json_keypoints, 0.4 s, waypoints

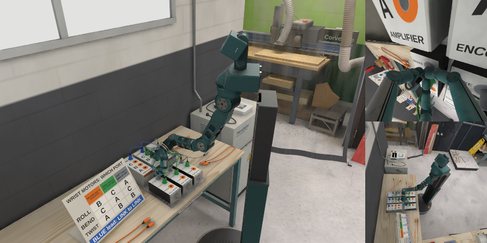R 485 12 109, -2 65 -76, -85 -42 -34, 8, tips 0 -15 152, 5 3 148, -13 7 151. Base. Camera -24 1326 1252, 22 -85 -48, -97 -24 -2
{"arm": {"points": [487.4, -66.1, 200.3, 496.6, 18.0, 114.0, 473.2, 6.5, 104.8], "thumb": [0.0, -15.4, 151.5], "index": [5.5, 3.2, 147.9], "middle": [-12.7, 7.3, 151.1]}, "base": [0.0, 0.0, 0.000]}

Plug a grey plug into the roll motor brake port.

{"arm": {"points": [486.5, -62.8, 194.1, 492.3, 19.4, 106.3, 475.4, 11.1, 99.6], "thumb": [-1.0, -5.7, 146.8], "index": [2.5, 1.2, 146.9], "middle": [-2.7, -2.7, 145.1]}, "base": [0.1, 0.0, 0.000]}
